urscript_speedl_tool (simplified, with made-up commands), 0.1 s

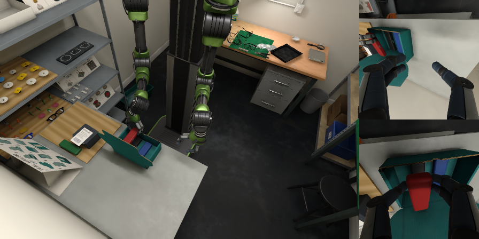R -219 1059 687, 3 96 -27, 88 -15 -45, 44, tips 0 -30 145, 12 31 146, -12 31 147. L 85 977 538, -53 85 1, 71 45 -54, 54, tips 0 36 145, 12 -35 146, -12 -35 146. Base. Camera 1979, 5 80 60, 100 -6 0

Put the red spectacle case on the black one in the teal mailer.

right: speedl(in_tool([0.023, -0.009, 0.131, 0.00, 0.00, 0.00]), a=5)
right: rq_move(196)
right: set_thumb([0.000, 0.000, 0.000])
right: set_index([0.000, 0.000, 0.000])
right: set_middle([0.000, 0.000, 0.000])
left: speedl(in_tool([0.000, 0.000, 0.000, 0.00, 0.00, 0.00]), a=5)
left: rq_move(145)
left: set_thumb([0.000, 0.000, 0.000])
left: set_index([0.000, 0.000, 0.000])
left: set_middle([0.000, 0.000, 0.000])
set_base([0.000, 0.000, 0.00])
